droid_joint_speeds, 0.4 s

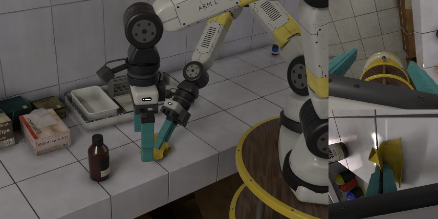R joints 51 52 49 133 1 -4 7, 536 -51 23, 35 62 -70, -35 -61 -71, 4. L joints 6 9 -14 99 -7 69 2, 500 343 292, 0 0 -100, 35 -94 0, 110. Camera 313 1186 841, 14 -87 -48, -98 -17 2

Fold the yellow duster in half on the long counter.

[-0.04, -0.13, 0.09, -0.01, 0.08, 0.08, 0.08, 1.00, 0.00, 0.00, 0.00, 0.00, 0.00, 0.00, 0.00, 0.00]
